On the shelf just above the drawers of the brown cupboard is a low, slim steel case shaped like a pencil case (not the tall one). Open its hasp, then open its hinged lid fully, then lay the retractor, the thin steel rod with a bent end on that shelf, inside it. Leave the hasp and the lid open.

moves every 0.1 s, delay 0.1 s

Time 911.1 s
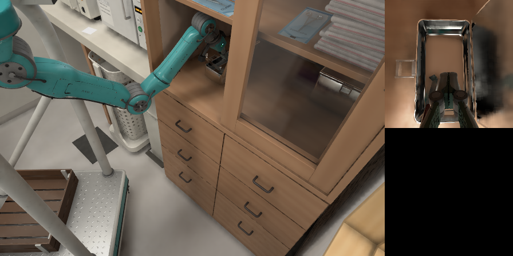C551 R539685504544583534569493427000

hold
hold
hold
hold
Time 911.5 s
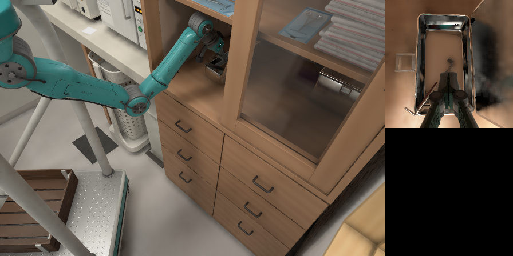C551 R535685500545583533569492428000

R497504501500510504524
R495509504500520509500
R493513505499526510500
R493514504499529510500
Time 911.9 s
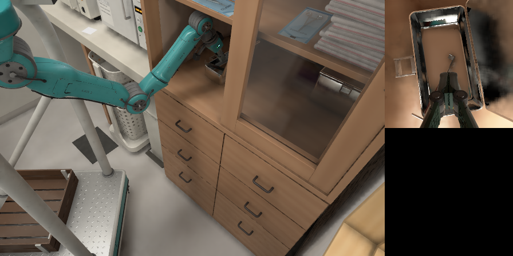C551 R534689501543588521548498412004

R493515505499528509500
R496514504498525507500
R499512503498517506500
R501511501498508506500
